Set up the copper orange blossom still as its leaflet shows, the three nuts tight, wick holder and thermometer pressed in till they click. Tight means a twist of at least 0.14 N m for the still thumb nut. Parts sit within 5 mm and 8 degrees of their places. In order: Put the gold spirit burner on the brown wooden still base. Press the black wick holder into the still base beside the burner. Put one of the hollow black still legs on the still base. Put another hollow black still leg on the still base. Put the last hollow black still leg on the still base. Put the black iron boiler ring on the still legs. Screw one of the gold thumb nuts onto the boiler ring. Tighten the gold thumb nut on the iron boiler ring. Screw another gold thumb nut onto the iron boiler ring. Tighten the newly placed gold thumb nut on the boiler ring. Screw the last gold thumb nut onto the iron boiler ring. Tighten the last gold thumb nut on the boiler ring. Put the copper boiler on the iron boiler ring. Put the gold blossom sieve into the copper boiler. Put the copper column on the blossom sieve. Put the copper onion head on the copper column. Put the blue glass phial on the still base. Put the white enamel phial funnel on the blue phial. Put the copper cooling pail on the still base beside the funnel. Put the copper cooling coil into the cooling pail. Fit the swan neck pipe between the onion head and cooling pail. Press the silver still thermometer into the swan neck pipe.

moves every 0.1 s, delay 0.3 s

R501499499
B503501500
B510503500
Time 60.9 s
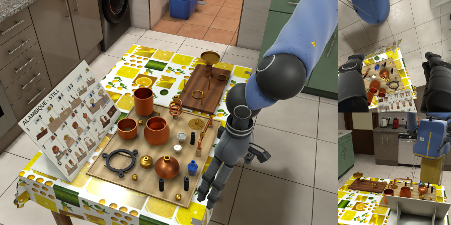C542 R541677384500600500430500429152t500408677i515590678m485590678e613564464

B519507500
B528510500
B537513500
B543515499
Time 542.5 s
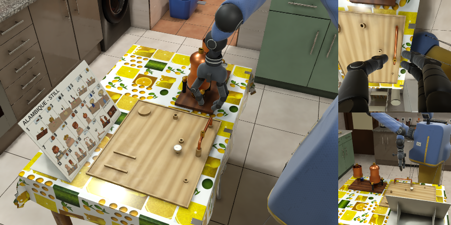C542 R540711497498600492593499464033t500472677i515527678m485527678e622580563

R500525497e490519507
R501521498e493516506
R501515498e496512505
R501509499
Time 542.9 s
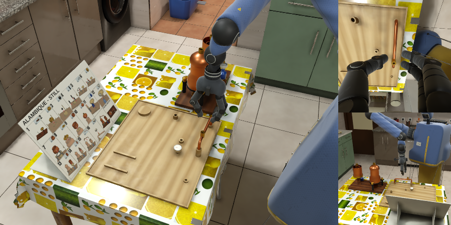C542 R540723494497600491593499464033t500472677i515527678m485527678e615588565

hold
R500500498
hold
hold
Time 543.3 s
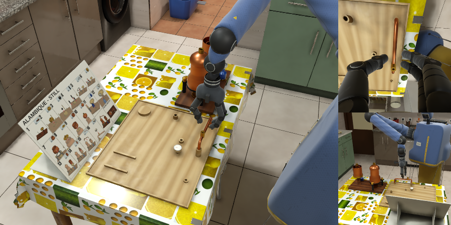C542 R540730493497600491593500464033t500472677i515527678m485527678e612592566

R500502499
R500505499
R499509500
R499511500
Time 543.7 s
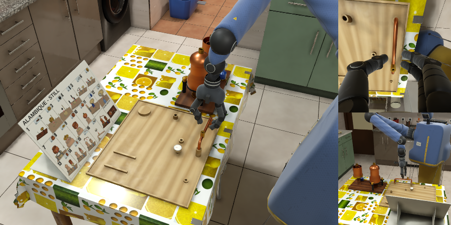C542 R540731493497600491593500464033t500472677i515527678m485527678e612593566

R500513499
R500513499
R500510499
R500506499
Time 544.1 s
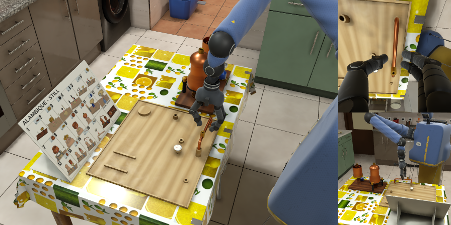C542 R540735494497600491593500464033t500472677i515527678m485527678e610596567

R501503499
Re501500501
R500499499
hold
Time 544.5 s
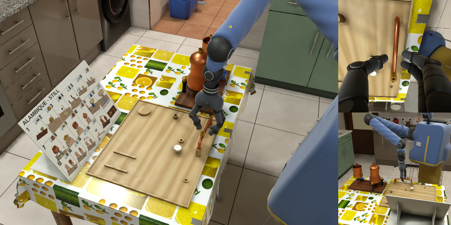C542 R540740494497600491593500464033t500472677i515527678m485527678e608600568

hold
hold
Rt500505500i500496500m500496500
hold
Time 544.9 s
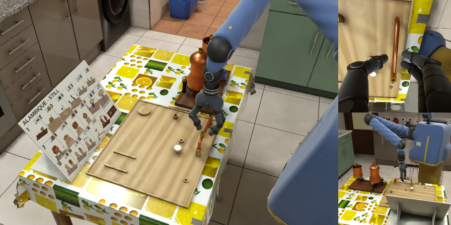C542 R540740494497600491593500464033t500472677i515527678m485527678e608599568

Rt500505500i500496500m500496500
Rt500505500i500496500m500496500
Rt500505500i500496500m500496500
Rt500505500i500496500m500496500
Rt500505500i500496500m500496500
